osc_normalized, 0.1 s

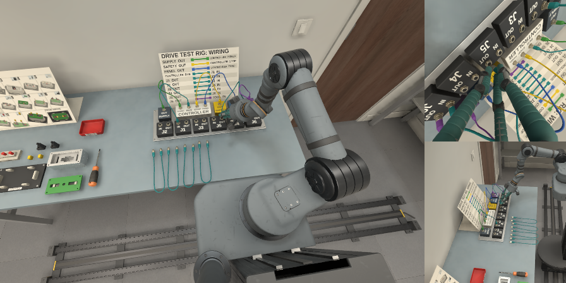R 584 16 91, 51 36 -78, -19 93 31, 17. Base. Head -8 62. Camera 4 160 906, 46 -7 -88, -14 -99 0

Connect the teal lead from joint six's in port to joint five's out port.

[-0.002, -0.001, -0.008, -0.001, -0.013, 0.000, 1.00, 0.000, 0.000, 0.000, 0.000, 0.000]
